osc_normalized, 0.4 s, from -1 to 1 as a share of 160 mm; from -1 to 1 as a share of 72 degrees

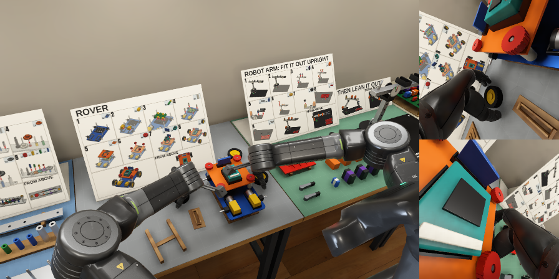R 596 -130 19, -8 -30 -95, 97 -25 0, 73, tips 15 3 124, 24 91 125, 6 91 125, -10 40 66, -21 39 60. L 623 145 20, 16 27 -95, -87 49 0, 73, tips 15 -3 125, 23 -90 126, 6 -91 126, -10 -40 66, -21 -39 60. Base. Camera 25 292 758, 71 -29 -64, -37 -93 0

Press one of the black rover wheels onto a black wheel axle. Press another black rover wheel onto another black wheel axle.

[0.000, 0.007, -0.004, 0.000, 0.000, 0.000, -0.51, 0.000, 0.000, 0.000, 0.000, 0.000, 0.000, 0.000, 0.000, 0.000, 0.000, 0.000, 0.000, 0.000, 0.000, 0.000, -0.006, 0.000, -0.013, 0.000, 0.000, 0.000, -0.52, 0.000, 0.000, 0.000, 0.000, 0.000, 0.000, 0.000, 0.000, 0.000, 0.000, 0.000, 0.000, 0.000, 0.000, 0.000, 0.000, 0.000, 0.000]
